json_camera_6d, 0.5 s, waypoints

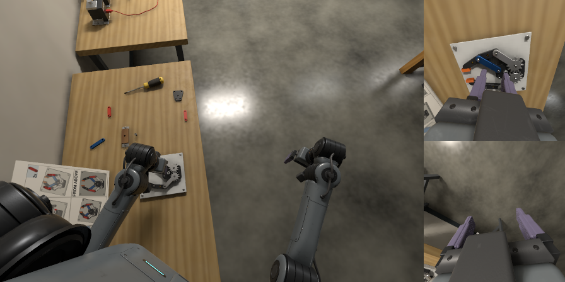R 348 102 778, 0 34 94, 85 50 -18, 94. L -210 115 777, 0 34 94, 98 16 -6, 35. Base. Camera 835, 0 -34 -94
{"right": {"position": [0.348, 0.102, 0.778], "rotation": [0.528, -0.798, 0.291, 0.849, 0.496, -0.181], "gripper": 0.094}, "left": {"position": [-0.210, 0.115, 0.777], "rotation": [0.173, -0.926, 0.334, 0.985, 0.162, -0.063], "gripper": 0.035}, "base": [0.000, 0.000, 0.000]}

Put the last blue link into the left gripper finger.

{"right": {"position": [0.348, 0.102, 0.778], "rotation": [0.528, -0.798, 0.292, 0.849, 0.496, -0.181], "gripper": 0.094}, "left": {"position": [-0.245, 0.063, 0.796], "rotation": [-0.659, -0.706, 0.258, 0.752, -0.619, 0.226], "gripper": 0.041}, "base": [0.000, 0.000, 0.000]}
